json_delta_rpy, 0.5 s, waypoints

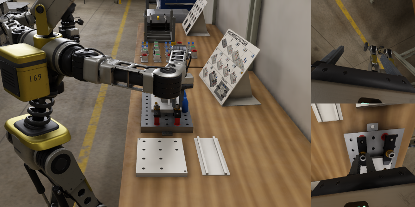R 388 -337 98, 0 0 -100, -82 57 0, 16. L 322 321 182, 0 0 -100, 0 -100 0, 110. Base. Camera -603 -1215 690, 64 65 -41, 72 -70 2

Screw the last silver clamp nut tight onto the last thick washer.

{"right": {"position": {"x": -0.2, "y": 0.0, "z": 0.2}, "rotation": {"roll": 0.0, "pitch": 0.0, "yaw": 18.0}, "grip": 0.24}, "left": {"position": {"x": 0.0, "y": 0.0, "z": -0.1}}}
